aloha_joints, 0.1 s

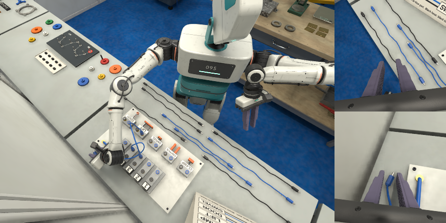R joints 92 30 -126 48 -104 89 137, 567 -518 878, -14 -70 -70, -92 36 -17, 30. L joints 132 45 -102 141 -80 96 -54, 343 219 1057, 39 28 -88, 57 -82 0, 28. Torso joints 350. Base. Camera 737 -93 1767, -48 -9 -87, -19 98 0
[2.307, 0.779, -1.785, 2.463, -1.396, 1.684, -0.943, 0.22, 1.607, 0.516, -2.195, 0.838, -1.822, 1.551, 2.385, 0.24, 0.350, 0.000, 0.000, 0.000]

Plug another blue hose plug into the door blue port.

[2.306, 0.779, -1.786, 2.463, -1.397, 1.684, -0.944, 0.22, 1.586, 0.491, -2.191, 0.785, -1.815, 1.556, 2.389, 0.26, 0.350, 0.000, 0.000, 0.000]
